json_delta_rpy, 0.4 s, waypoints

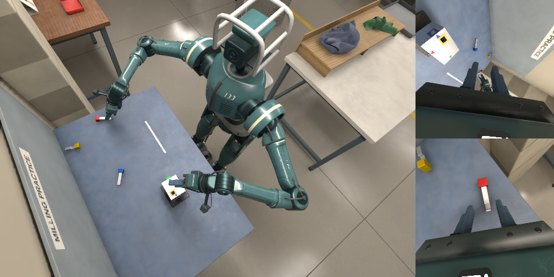R 539 -380 67, 43 -23 -87, -48 -88 0, 46. L 483 197 267, 58 -59 -55, 45 -33 83, 28. Base. Camera 568 388 1092, -33 -30 -90, -79 61 9

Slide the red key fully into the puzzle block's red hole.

{"right": {"position": {"x": 20.4, "y": -14.7, "z": -47.5}, "rotation": {"roll": 0.4, "pitch": -0.7, "yaw": 0.0}, "grip": 0.26}, "left": {"position": {"x": 0.0, "y": 0.1, "z": -0.1}}}
